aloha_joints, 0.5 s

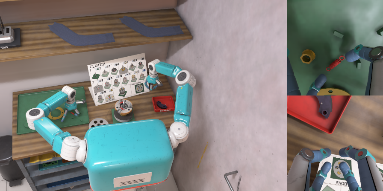R joints 106 47 -118 69 125 -66 -41, 576 -269 127, 0 1 -100, 34 94 1, 24, tips 0 -19 123, 19 0 123, 0 19 123, -19 0 123. L joints 67 54 -71 84 -98 79 -93, 517 289 14, 0 0 -100, -73 -69 0, 47, tips 0 30 111, 96 0 108, 0 -31 111, -94 0 111. Torso joints 413. Base. Camera -672 176 1555, 63 -20 -75, -21 -97 9
[1.161, 0.935, -1.239, 1.471, -1.709, 1.381, -1.619, 0.38, 0.000, 0.030, 0.111, 0.096, 0.000, 0.108, 0.000, -0.031, 0.111, -0.094, 0.000, 0.111, 1.843, 0.818, -2.058, 1.204, 2.186, -1.150, -0.714, 0.19, 0.000, -0.019, 0.123, 0.019, 0.000, 0.123, 0.000, 0.019, 0.123, -0.019, 0.000, 0.123, 0.413, 0.000, 0.000, 0.000]

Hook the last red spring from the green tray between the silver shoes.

[1.151, 0.927, -1.243, 1.463, -1.719, 1.369, -1.620, 0.33, 0.000, 0.026, 0.112, 0.096, 0.000, 0.109, 0.000, -0.026, 0.111, -0.096, 0.000, 0.109, 1.843, 0.818, -2.058, 1.204, 2.186, -1.150, -0.714, 0.20, 0.000, -0.018, 0.123, 0.018, 0.000, 0.123, 0.000, 0.019, 0.123, -0.019, 0.000, 0.123, 0.413, 0.000, 0.000, 0.000]
